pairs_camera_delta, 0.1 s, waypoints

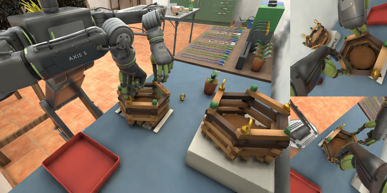R -63 -3 540, -12 93 34, 41 -27 87, 0, tips 14 40 124, 23 57 125, 6 53 124, -10 41 57, -22 41 52. L 55 -81 641, 2 78 62, -37 -57 73, 34, tips 15 -22 125, 24 -71 125, 6 -71 125, -10 -40 66, -21 -39 59. Base. Camera 482, -3 -78 -62

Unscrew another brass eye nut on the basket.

R: position x=-1 y=+0 z=+1 rotation rx=-0.8 ry=-20.8 rz=-15.7 grip=+1 thumb thumb_x=+2 thumb_y=+18 thumb_z=-7 index index_x=-2 index_y=-10 index_z=-4 middle middle_x=+0 middle_y=-5 middle_z=-3 ring ring_x=+0 ring_y=+0 ring_z=+0 little little_x=+0 little_y=+0 little_z=+0 | L: position x=-1 y=+4 z=+4 rotation rx=+0.5 ry=-0.7 rz=-0.1 grip=-1 thumb thumb_x=+2 thumb_y=-1 thumb_z=+0 index index_x=+0 index_y=+0 index_z=+0 middle middle_x=+0 middle_y=+0 middle_z=+0 little little_x=+0 little_y=+0 little_z=+0 | base forward=+0 left=+0 turn_left=+0.0
